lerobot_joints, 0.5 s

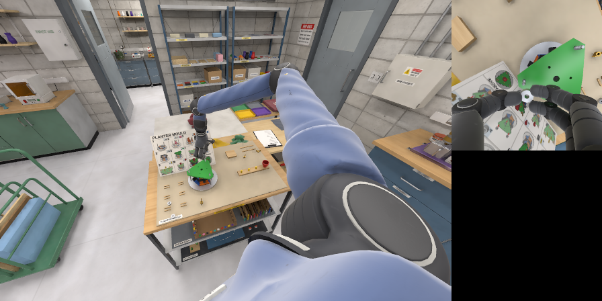R joints 100 52 -121 93 -64 3 11, 799 -454 1037, 5 1 -100, -48 88 -2, 12, tips 0 -20 158, 15 15 160, -15 15 160. Torso joints 915. Base. Camera 122 -65 1739, 57 -50 -65, -66 -75 0
{"j1.pos": 100.1, "j2.pos": 52.0, "j3.pos": -121.3, "j4.pos": 92.6, "j5.pos": -63.9, "j6.pos": 3.3, "j7.pos": 11.4, "grip.pos": 8, "thumb_x.pos": 0.0, "thumb_y.pos": -19.6, "thumb_z.pos": 158.5, "index_x.pos": 15.2, "index_y.pos": 15.0, "index_z.pos": 160.4, "middle_x.pos": -15.2, "middle_y.pos": 14.8, "middle_z.pos": 159.9, "t1.pos": 914.7, "forward.pos": 0.0, "left.pos": 0.0, "turn_left.pos": 0.0}

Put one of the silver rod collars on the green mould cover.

{"j1.pos": 98.9, "j2.pos": 51.4, "j3.pos": -121.3, "j4.pos": 90.8, "j5.pos": -63.0, "j6.pos": 2.9, "j7.pos": 10.3, "grip.pos": 0, "thumb_x.pos": 0.0, "thumb_y.pos": -15.9, "thumb_z.pos": 156.2, "index_x.pos": 15.2, "index_y.pos": 11.0, "index_z.pos": 158.3, "middle_x.pos": -15.2, "middle_y.pos": 12.3, "middle_z.pos": 158.1, "t1.pos": 914.1, "forward.pos": 0.1, "left.pos": 0.0, "turn_left.pos": 0.0}
